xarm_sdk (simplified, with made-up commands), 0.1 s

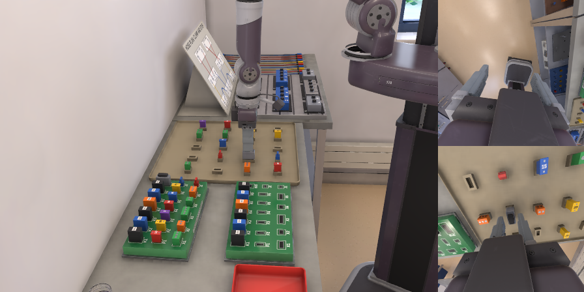R 265 -435 62, 0 0 -100, -87 -49 0, 30. L 523 195 194, 0 0 -100, 0 -100 0, 94. Base. Camera 1205 176 644, -70 -54 -46, -59 81 -4
right.set_servo_cartesian([265.0, -435.4, 62.0, 179.8, 0.0, -60.8])
right.set_gripper_position(269)
left.set_servo_cartesian([523.1, 194.8, 193.6, -179.9, 0.1, 0.0])
left.set_gripper_position(850)
base.move(0.0, 0.0, 0.0)

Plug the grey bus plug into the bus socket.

right.set_servo_cartesian([264.4, -435.0, 44.1, 179.9, 0.1, -60.8])
left.set_servo_cartesian([523.4, 194.9, 193.4, -179.9, 0.1, 0.0])
